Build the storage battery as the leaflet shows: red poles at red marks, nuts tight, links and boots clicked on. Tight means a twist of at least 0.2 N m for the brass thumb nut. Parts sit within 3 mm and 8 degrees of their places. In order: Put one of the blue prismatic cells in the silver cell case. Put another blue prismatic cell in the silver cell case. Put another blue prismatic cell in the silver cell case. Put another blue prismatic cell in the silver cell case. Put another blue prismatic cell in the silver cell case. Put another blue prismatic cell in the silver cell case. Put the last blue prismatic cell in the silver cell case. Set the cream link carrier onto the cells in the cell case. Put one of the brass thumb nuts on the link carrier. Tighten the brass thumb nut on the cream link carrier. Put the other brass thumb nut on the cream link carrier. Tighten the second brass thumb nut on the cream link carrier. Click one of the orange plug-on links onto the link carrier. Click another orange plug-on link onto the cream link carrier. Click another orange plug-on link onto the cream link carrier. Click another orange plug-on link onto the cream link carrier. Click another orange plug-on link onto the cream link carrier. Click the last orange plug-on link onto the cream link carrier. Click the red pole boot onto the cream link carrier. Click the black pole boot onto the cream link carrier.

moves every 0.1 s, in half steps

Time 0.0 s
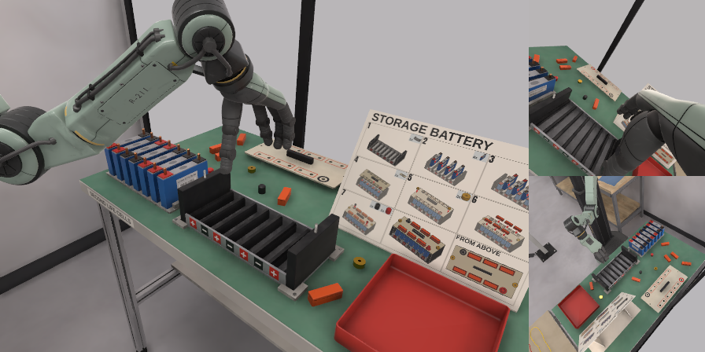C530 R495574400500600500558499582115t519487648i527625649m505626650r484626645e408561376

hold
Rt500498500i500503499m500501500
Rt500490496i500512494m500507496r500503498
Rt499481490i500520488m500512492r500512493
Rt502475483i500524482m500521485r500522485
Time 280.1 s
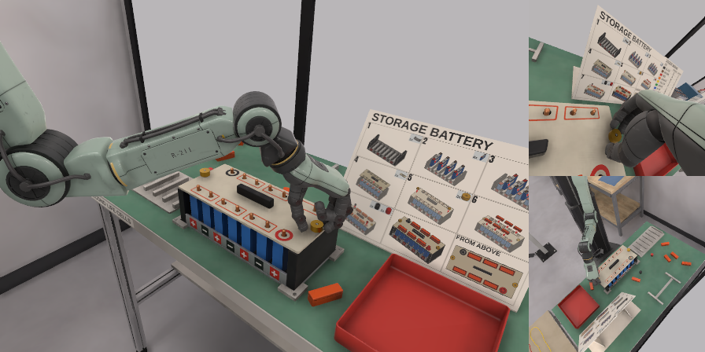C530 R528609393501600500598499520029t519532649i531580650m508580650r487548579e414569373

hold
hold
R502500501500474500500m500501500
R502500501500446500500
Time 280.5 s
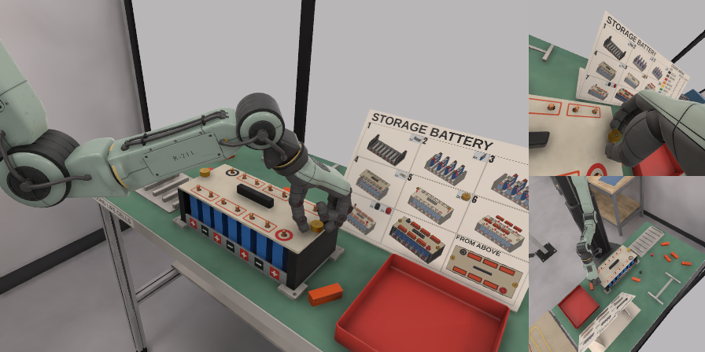C530 R528609393501600500594500533029t519532649i531580650m508581650r487548579e415569372

R501500498500438500500
R500502496502436501500
R501500498502434501500
R500500500500430500500t500503500i500497500m500497500
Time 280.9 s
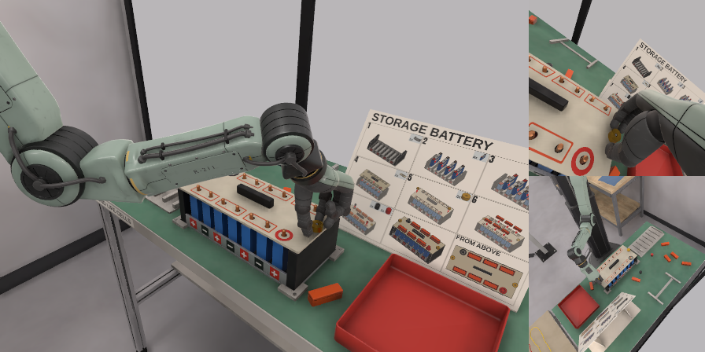C530 R528609393501600500567500575029t519532649i531580650m508581650r487548579e424566369

R500500500500426500500i500499500m500498500
R501500498501432503500t501512497i499494499m500494498r500500498
R501500498501462503500t502524492i499488496m500489495r500500496
R500498500502498501500t504534486i498482494m499483493
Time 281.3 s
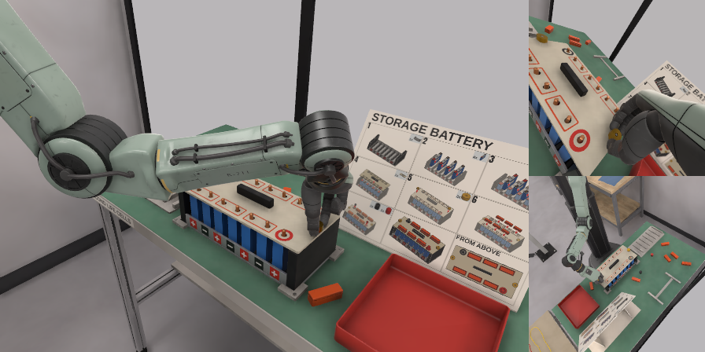C530 R528609393500600500534500594016t520540647i530575649m508575648r487549577e436561367

R499498502500536500500t503533486r500500497
R499498502500564500500r500500497
R499498502500572500500t504532486r500500497
R501498503500570500500i497485495m500485494r500501497
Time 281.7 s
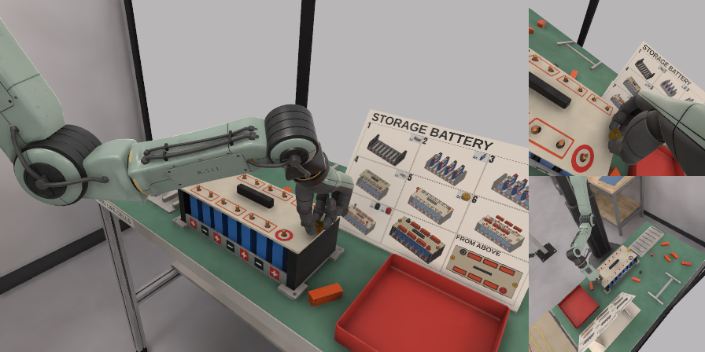C530 R527609393500600500568500574014t518541647i531574649m507575648r487549573e426565369

R502498501498568499500r500501497
R502498501499564497500
R502498501499562497500t507532486r500501497
R503498499498560499500
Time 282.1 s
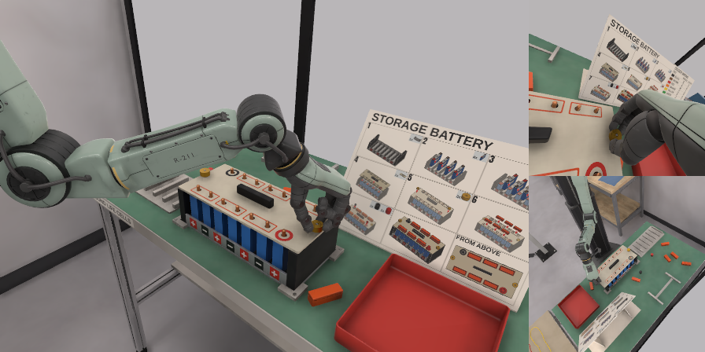C530 R528609393500600500596500527014t515541647i531573649m508576649r487550569e416569372

R503498499500560500500t510533486m499484493r500501498
R502498496500562500500
R502498496498554499500t514533486m499483492r500501499
R501498498498530499500
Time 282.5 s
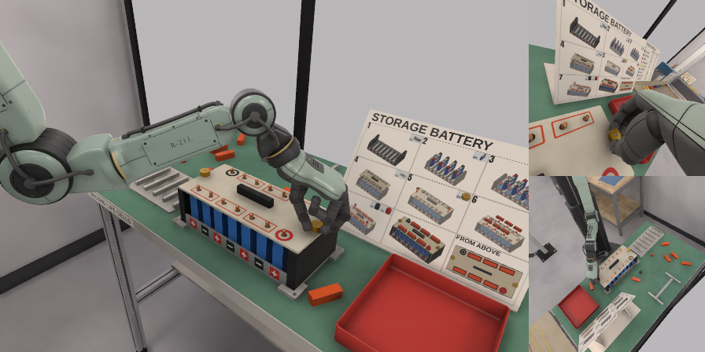C530 R528609392501600500599499489013t514541647i531574649m508573648r487551568e414569375

R502498501500510500500t514533486i497484494m499486494
hold
Rt515533485m499488494
R502498501499508502500
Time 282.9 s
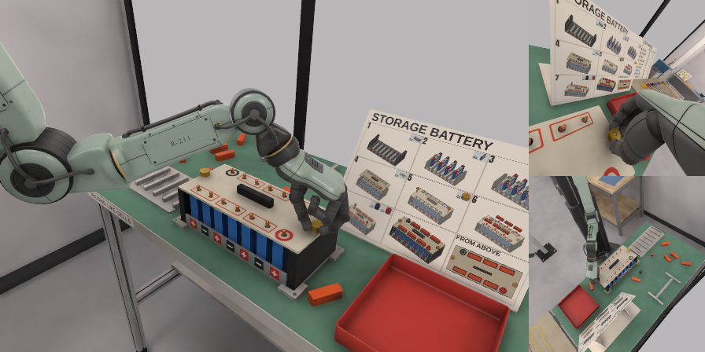C530 R528609392501600500599499484013t515541647i532574649m507572648r487552567e414569375

R502500501499532502500
R502500501500554500500
R502498501500564500500t515533485i496483493m500489495
R503500499499556502500
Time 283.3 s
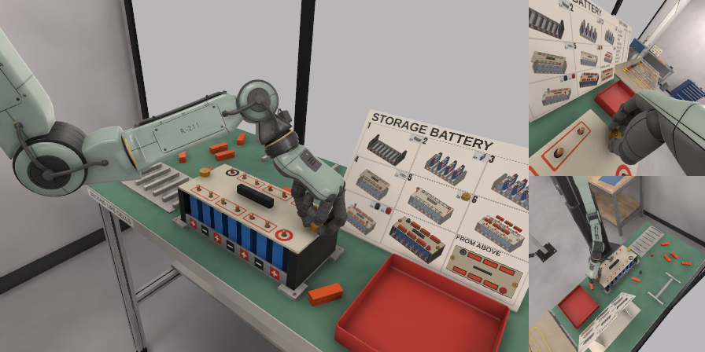C530 R528609393501600500585499448013t518541647i532573649m507574648r487552567e417568379

R503500497499532502500
R502498496i496485494m500485494
R500498496499504502500
hold
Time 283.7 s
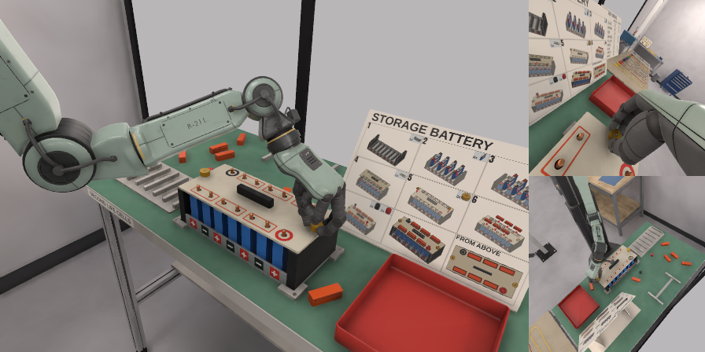C530 R528609393501600500581499441013t517541647i531573649m508575649r487552567e419567381

Rt509522492i497490496m500490496
R500500496499504502500t502505498i499498499m500497499
R500500496500506500500t500499500i500501500m499500500
R500498496502506501500m500501500
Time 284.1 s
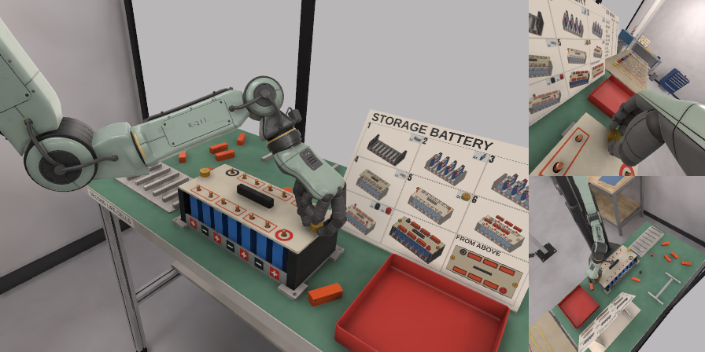C530 R528609392501600499579499439018t517538647i532575649m507575649r487552567e420567381

R499498497501506503500t501501500
Ri500501500m500502500
R499494502t500499499i500503500m500504500
R499478502t501492500i500509500m500508501r500498504
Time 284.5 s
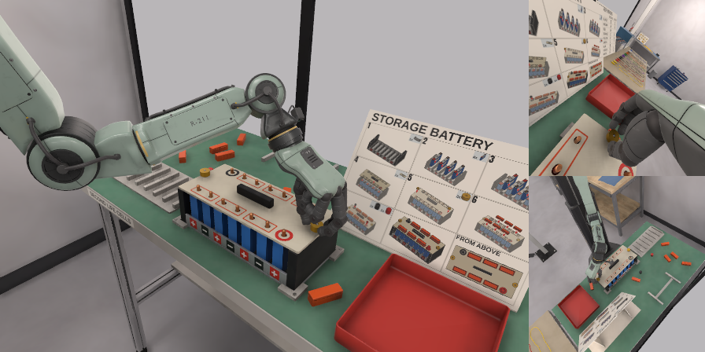C530 R528607392500600500578500437022t517536647i532577649m507578649r487551567e421567381

R498464499t502490501i499508501r500499506
R498458499t502493501i499505501r500499506
R500464500t501498501r500499507
R501480503r500499506
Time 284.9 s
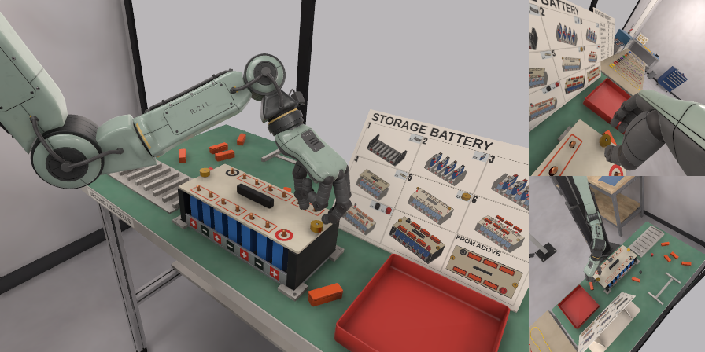C530 R528599392500600500578499437037t519528648i531584650m508584650r487549576e422566382

Rr500499505
hold
hold
R501500498500488500500
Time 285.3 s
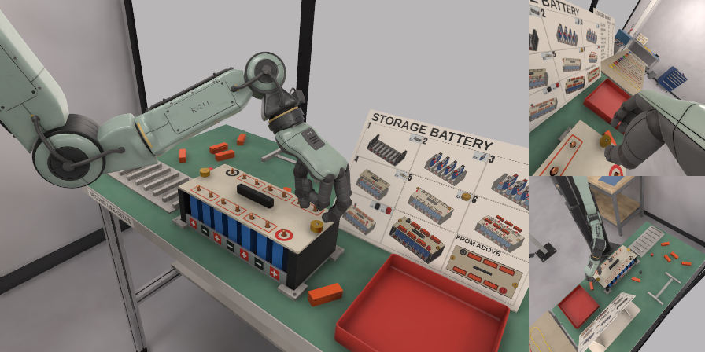C530 R528599392500600500579500438036t519528649i531584650m508584650r487548580e423566382

R501504498500472500500
R498506499500454500500
R498508499500438500500
R498510499501432498500
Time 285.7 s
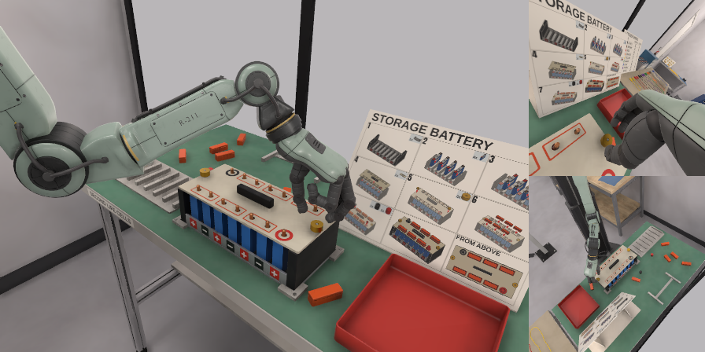C530 R528600392500600499596500473036t519528649i531584650m508584650r487548580e418568378

R501510498501436498500
R501510498501438498500
R500512500502436501500
R498518499502436501500
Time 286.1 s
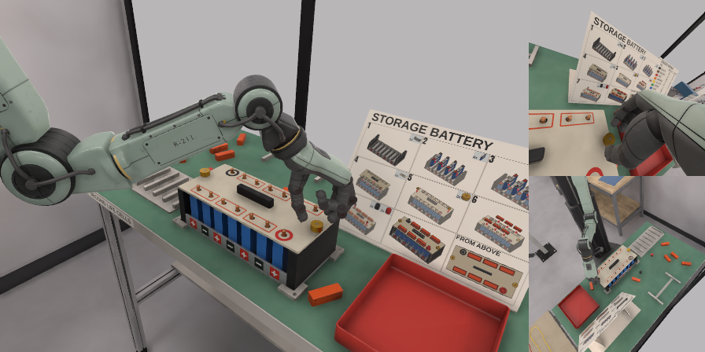C530 R528603393500600499597500523036t519528649i531584650m508584650r487548580e416569373

R499522497503444499500
R498526499503466499500
R500526500500486500500t501503500i500497500m501498500
R500516500500496500500t501506500i500494500m501495500
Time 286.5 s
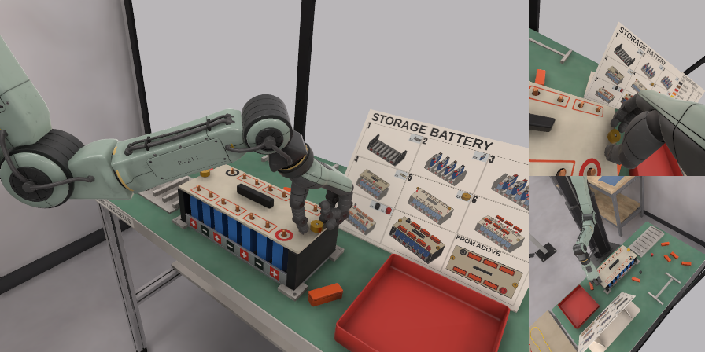C530 R528608393501600500590500544033t519530649i531582650m508583650r487548580e418568371

Rt500509500i500491500m500492500
Rt500510500i500490500m500490500
Rt500506500i500494500m500494500
Rt500501500i500499500m500501500
Rt501509497i499494498m499495498r500500499
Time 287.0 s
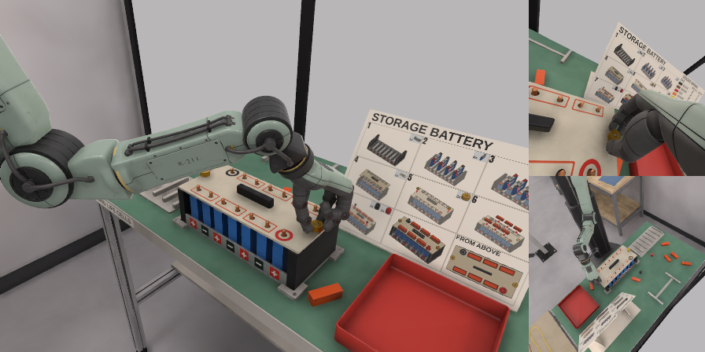C530 R528608393501600500590499544018t519538649i531574651m508576650r487548580e418568371

Rt502524491i498487495m499488494r500500496
Rt503531488i497483494m499484493
R500500500t503524491i497487495m500488495r500500496
Rt503525491i497486495m500487495r500500497
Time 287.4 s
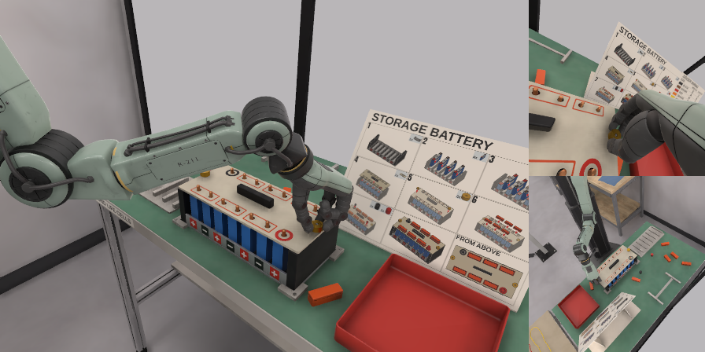C530 R528609393501600500590499544014t519540648i531573650m508574649r487549576e417568371

R500500500500508500500r500500497
R500500500500532500500r500501497
R500500500500552500500
R500500500500550500500r500501497
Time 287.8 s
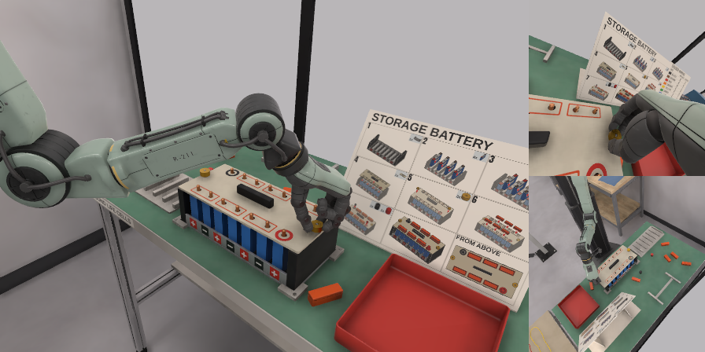C530 R528609393501600500596499528014t517540648i531572650m508575650r487549572e415569373

R501500498500528500500t508529489i497486495m499485493r500501497
Rt510532487i497485494m499482492r500501497
Rt512535485i497483494m499480491r500501498
Rr500501499
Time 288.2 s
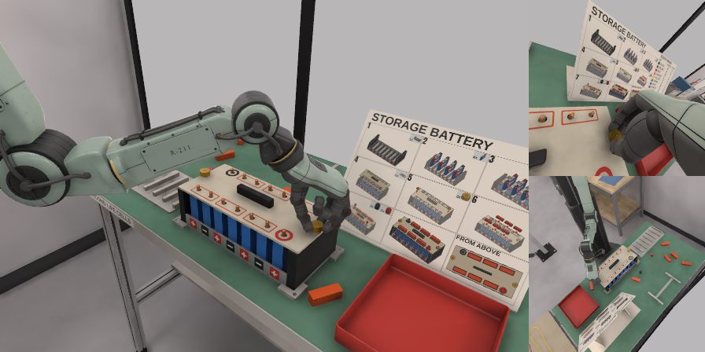C530 R528609393501600501599499511013t514541648i532570649m509575650r487551568e414569373

R501498498498510499500t513535485i496484494
R501500498497534501500t512533486i496486494m497481492
R501500498499554502500t513531487m497482492
R502500496500544500500t515529488i496488495m498483492
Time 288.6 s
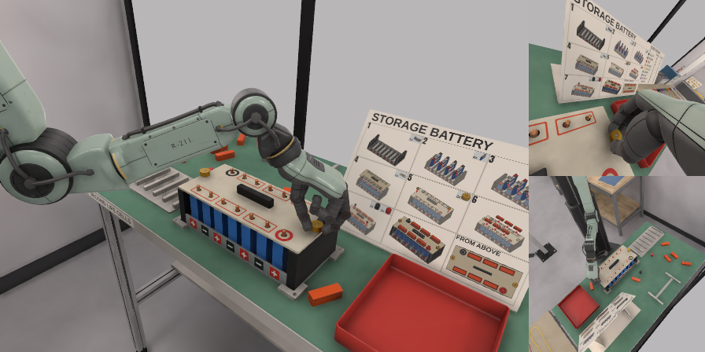C530 R528609393500600500599500489012t511541647i532569649m507576650r487551568e414569375

R500498496500520500500t517528489
Rt519528489
R501498494t519529489
Rt520530488m499481492
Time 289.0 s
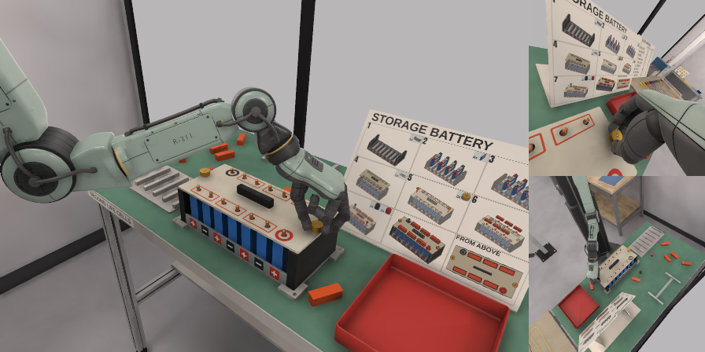C530 R528609393501600500598499481012t511541647i532569649m507576650r487551568e414569376

R501498494500522500500
R500500496500548500500
R500498496497556501500t521530488i496487495
R501498494497538501500
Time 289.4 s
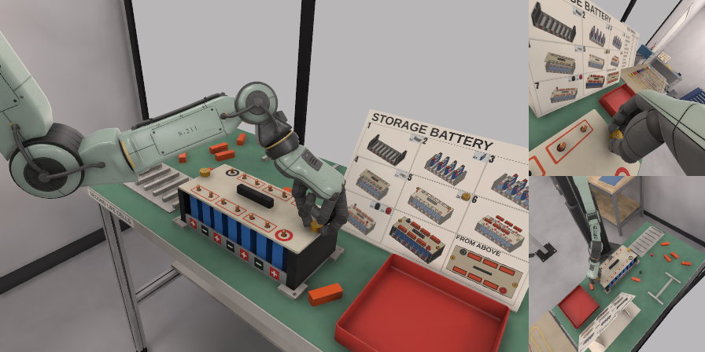C530 R528609393501600501592499461012t518541648i531569649m507577651r487551568e417568379

R498500490t507529488i497487495m500478490
Rt491518492m501483492
Rt490509496m501487494
Rt490507497m500489495
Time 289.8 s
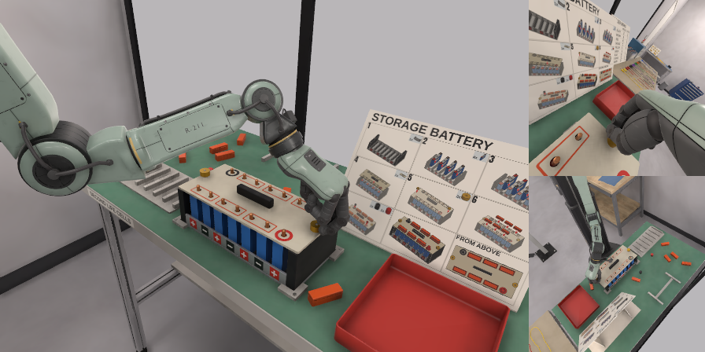C530 R530608392502600500587498451000t535561641i530567649m508569648r487551568e418568379

R488500503499502502500t489497502i499495498m499496498r500499503
R487500500501504503500t487479506i501507500m500507500r500499506
R488500501501504503500t488468508i501514501m501513501r500496509
Rt488468508m501513501r500498508
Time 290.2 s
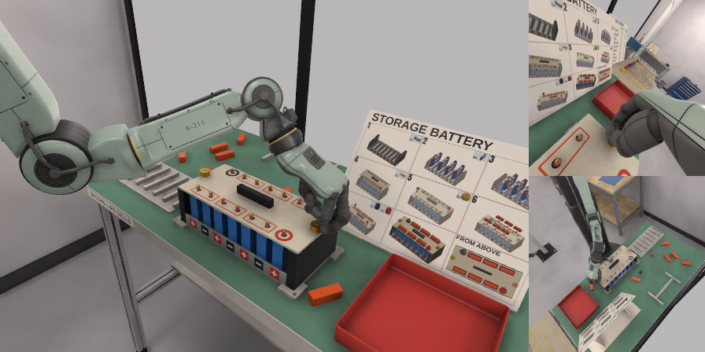C530 R529607393502600500586498448004t533553643i530576649m508577649r487549574e419567380

R488506497498502504500t486470506r500499506
R497498497t488483501m500502500
R503480499t495497500
R500464500t500503500
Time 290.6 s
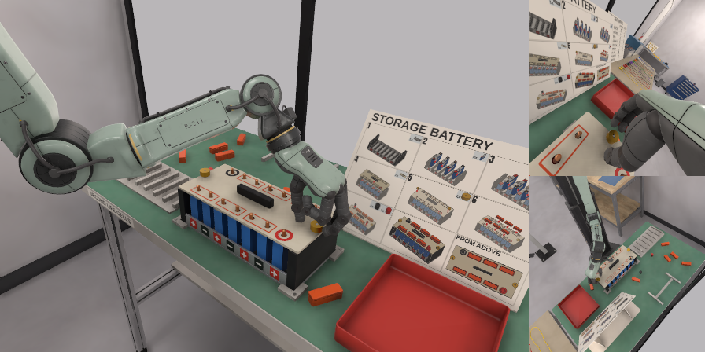C530 R528606392501600499585499447041t517523649i531583650m508584650r487548580e419567380

R499458502t502505500
R499462502t502503500
R500478500
hold
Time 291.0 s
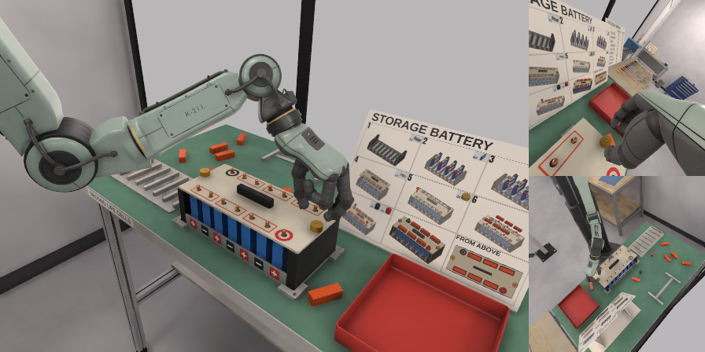C530 R528599392501600499585499447036t519528649i531583650m508584650r487548580e421567380

hold
hold
R501500489500510500500
R505500476500522500500
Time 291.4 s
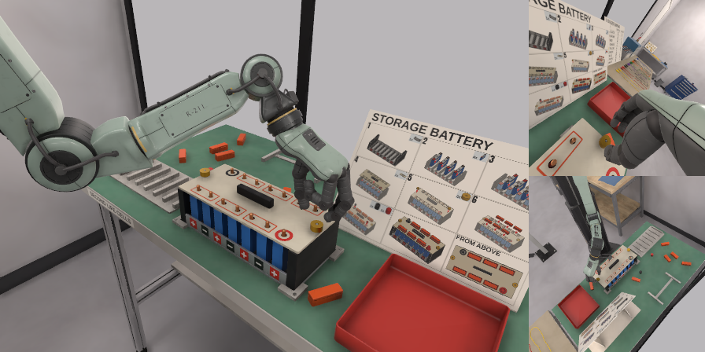C530 R528599391500600499583499445036t519528649i531583650m508584650r487548580e421567380

R510500458500538500500
R513502442500552500500
R517506435500560500500
R516518437500560500500
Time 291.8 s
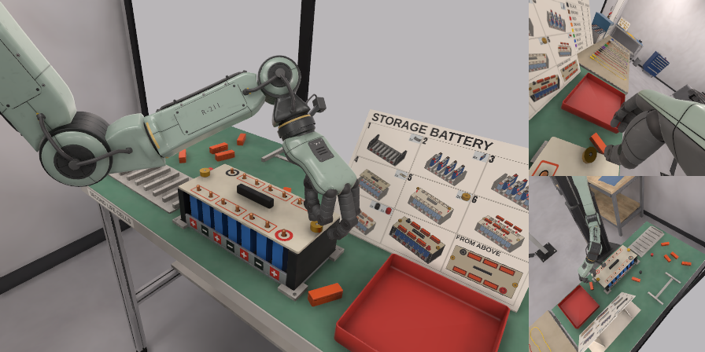C530 R530599381500600500563500422036t519528649i531583650m508584650r487548580e428564381

R511552452500546500500
R507586470499528502500
R504598486497512501500
R501594498498504499500
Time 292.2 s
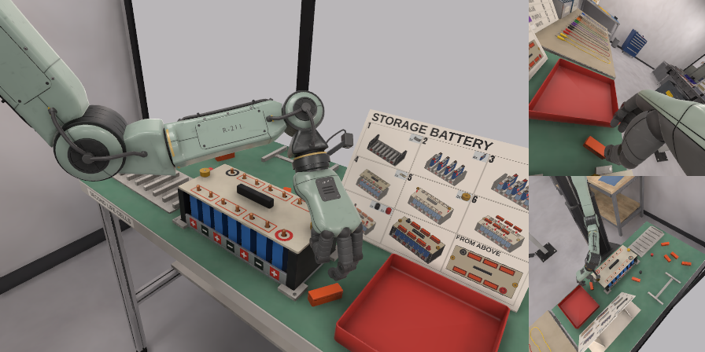C530 R532613371499600500536500407036t519528649i531583650m508584650r487548580e433561380

R497570501
R497544501
R499520502
hold
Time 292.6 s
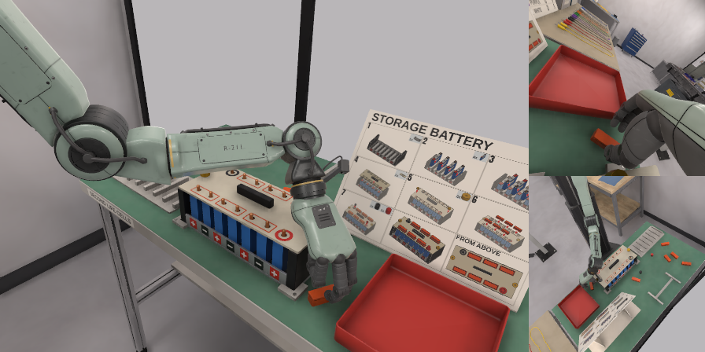C530 R532627371500600499535499406036t519528649i531583650m508584650r487548580e434561380

R500500500
hold
R500502500
R499516502
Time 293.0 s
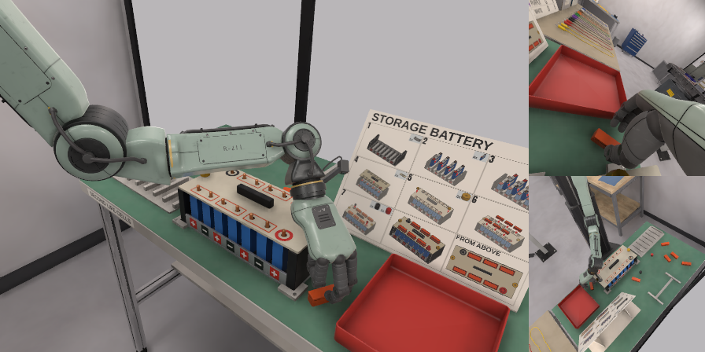C530 R532628371500600499536499407036t519528649i531583650m508584650r487548580e433561380

R498530504t500502500i500499500m500499500
R498534504501502498500t500503499i500497499r500500499
R501532503t500509498i500494499m500496499r500501498
R499520502t501520495i499489497m499491497r500500496
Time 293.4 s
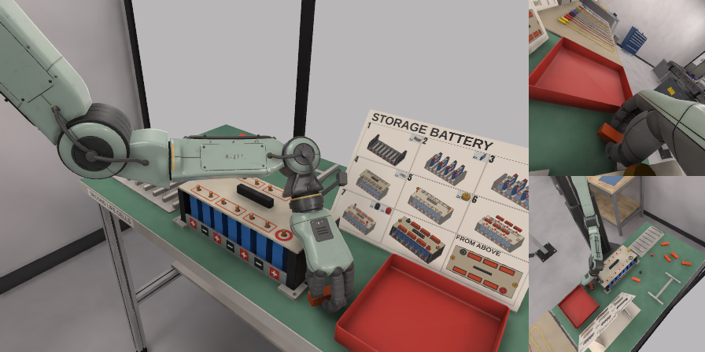C530 R532635372500600500535500406025t520535647i531578649m508581649r487549578e435561381

Rt503530490i498485496m499486495
R500500500t504530488i498484495m499485495r500500496
Rt504528488i498482494m500485494r500500497
Rt504528488r500500497
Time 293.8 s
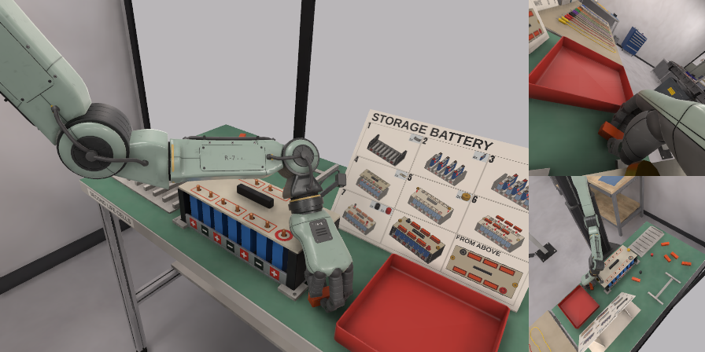C530 R532635372501600500535499406016t520541646i531576649m508577648r487548574e434561381

Rt503529488i498481494m499485494r500501497
R500498500r500501497
R500494500i497482494r500501497
R500488500
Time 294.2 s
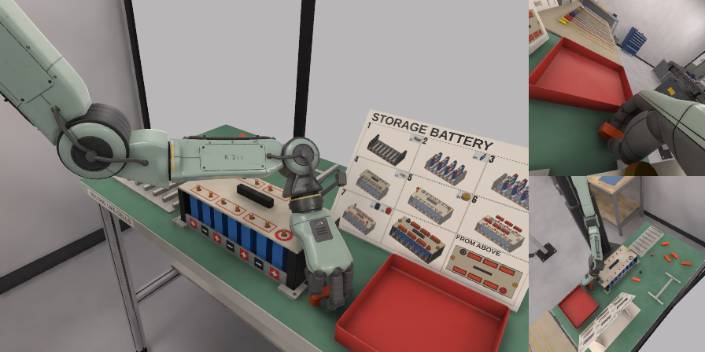C530 R532634372501600500535499406016t520541647i531575649m507576648r487550570e434561381

R500480500t504530487r500501498
R500470500
R499464502r500501498
R499466502
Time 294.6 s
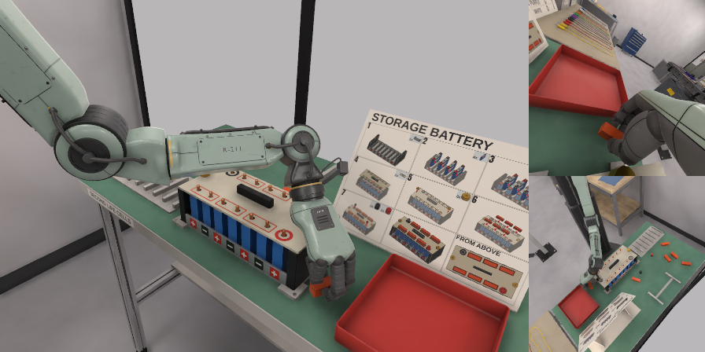C530 R532628372501600500535499406016t520541647i530575649m507576648r487551568e433561381

R500472500
R500486500
R500496500
hold
hold
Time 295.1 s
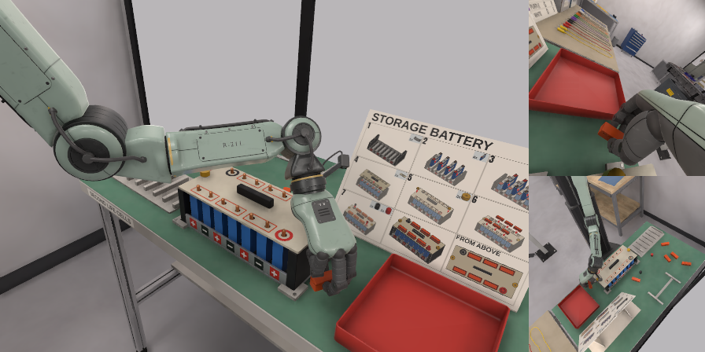C530 R532625372501600500535500406016t520541647i530575649m507576648r487551567e433561381

R500482500
R499458502500496500500
R498430510500482500500
R494412522499466502500
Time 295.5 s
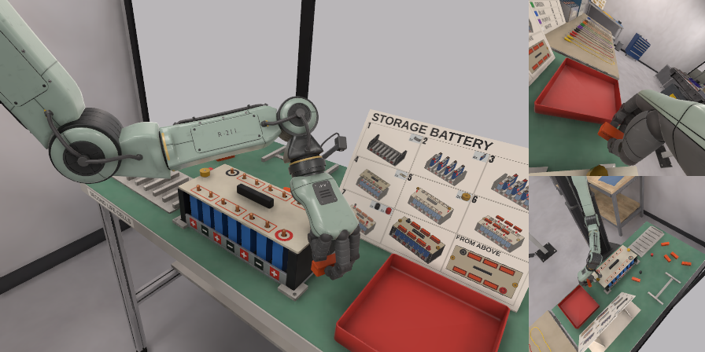C530 R532613374501600500544499410016t520541647i530575649m507576648r487551567e431562380

R493422534500450500500
R492444541500438500500
R492464542500434500500
R493476545500432500500
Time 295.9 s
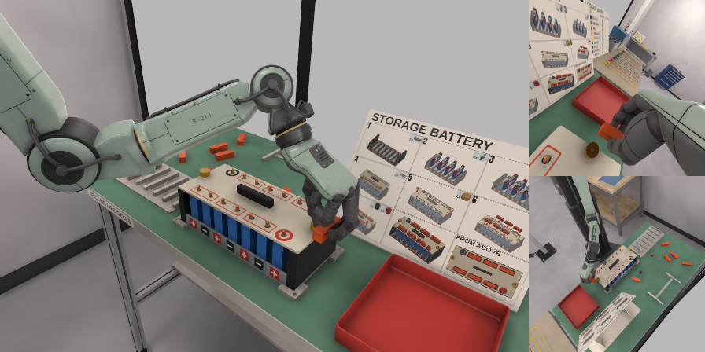C530 R530602383501600499580499440016t520541647i530575649m507576648r487551567e423566379

R493488545500432500500
R493492543502432501500
R493496543502432501500
R493500543503432499500
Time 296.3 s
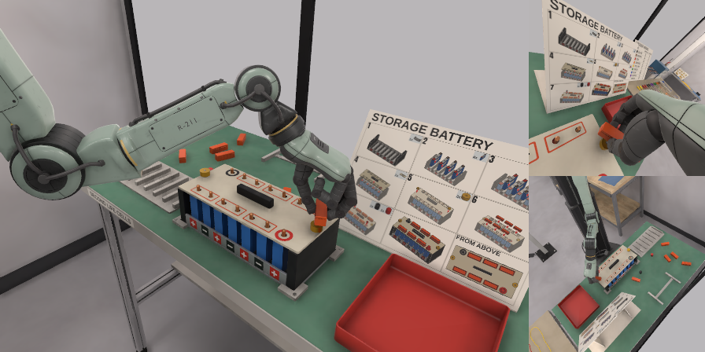C530 R529600394500600499599500489016t520541647i530575649m507576648r487551567e418568376

R493502545503432499500
R493502545502432501500
R493502545502432501500
R493504545502434501500
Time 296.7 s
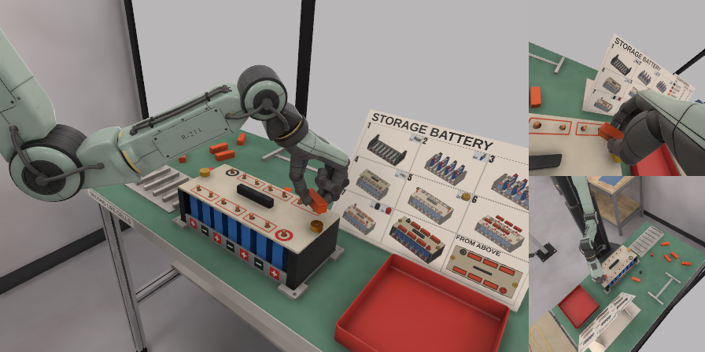C530 R527600404501600499592500540016t520541647i530575649m507576648r487551567e419568375

R493508545502434501500
R492510541502436501500
R495512531502450501500
R497514521504468502500
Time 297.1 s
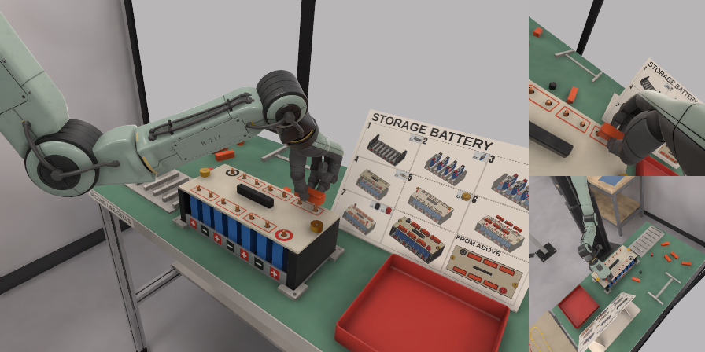C530 R526602412501600499569500573016t520541647i530575649m507576648r487551567e425566375

R497510512504486502500
hold
hold
R500500500500500500500
hold
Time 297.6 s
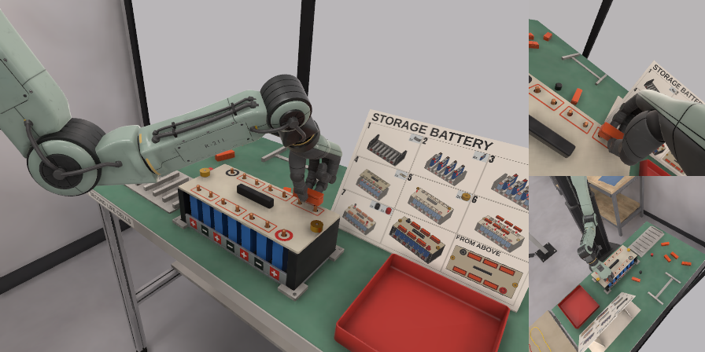C530 R525603413500600501564499577016t520541647i530575649m507576648r487551567e426565375

R500502500
R500510500501504498500
R500518500501508498500
R498520499
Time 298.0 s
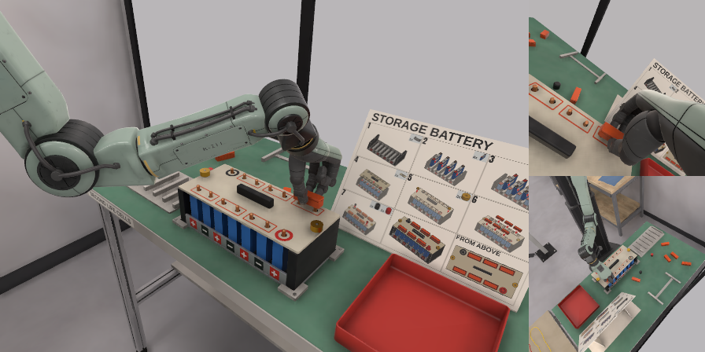C530 R526606413501600501566499575016t520541647i530575649m507576648r487551567e425566375

R500516500500502500500
R500514500
R500516500
R500516500
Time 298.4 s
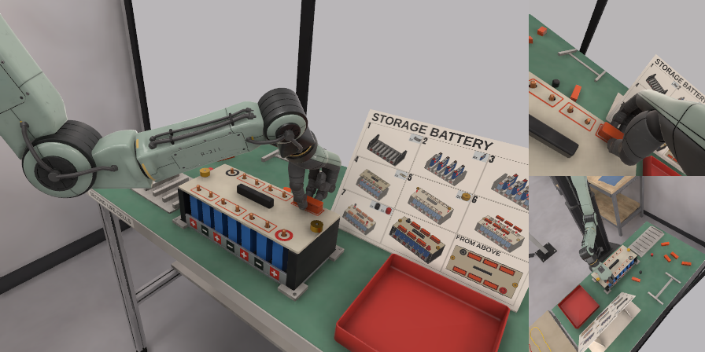C530 R526609413501600501567498574016t520541647i530575649m507576648r487551567e424566375

R498518499
hold
R500518500
hold
